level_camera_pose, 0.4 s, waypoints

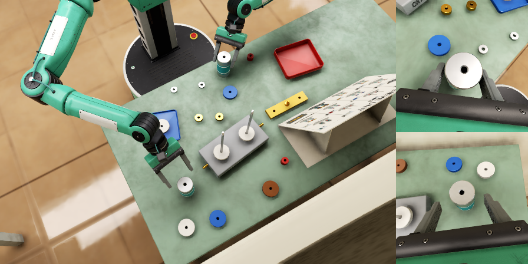R -109 1027 244, 42 74 -52, -78 0 -63, 78. L 52 1078 707, -27 74 -61, -91 0 41, 62. Base. Camera 1155, -4 93 36, 100 5 0
R473757311542574448422500437078 L513769427473574439409500541062 B500500500

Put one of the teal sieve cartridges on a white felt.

R474762309 L513770426473574439409500541042
